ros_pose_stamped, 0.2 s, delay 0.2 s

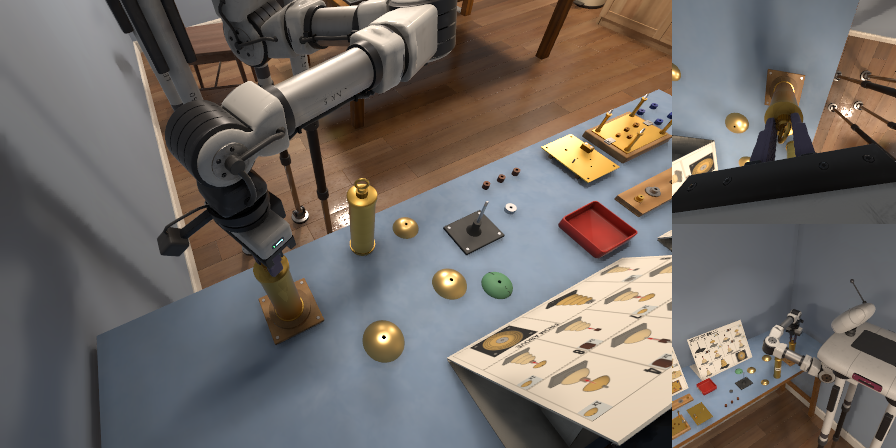R 643 -246 192, 0 0 -100, -98 -18 0, 21. Base. Camera 918 -294 618, -50 32 -81, 61 79 -7
pose: {position: {x: 0.6427, y: -0.2464, z: 0.1922}, orientation: {x: -0.769, y: 0.639, z: 0.001, w: 0.001}}
gripper: {position: 0.0210}
base: {forward: 0.0000, left: 0.0000, turn_left: 0.000}

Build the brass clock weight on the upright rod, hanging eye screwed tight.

pose: {position: {x: 0.6435, y: -0.2468, z: 0.1911}, orientation: {x: -0.398, y: 0.918, z: 0.000, w: 0.002}}
gripper: {position: 0.0107}
base: {forward: 0.0001, left: -0.0001, turn_left: 0.000}
